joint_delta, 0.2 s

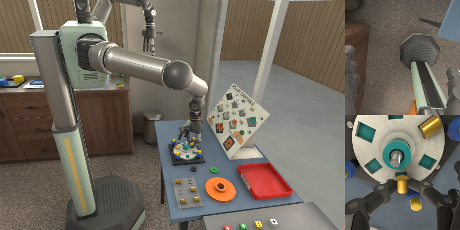R joints 87 47 -115 96 -63 -5 28, 505 -293 50, 0 0 -100, -34 94 0, 13, tips 0 -17 145, 23 79 145, 0 15 146, -23 77 145. L joints 152 47 -129 123 -79 38 -115, 420 269 415, 0 0 -100, 0 -100 0, 126, tips 0 76 145, 23 -74 147, 0 -74 147, -23 -74 147. Torso joints 803. Base. Camera 91 -1064 696, 31 82 -48, 94 -34 4

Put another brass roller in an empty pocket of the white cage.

R493499499494506497495487t500505498i500500500m500491497r500500500 B500500500
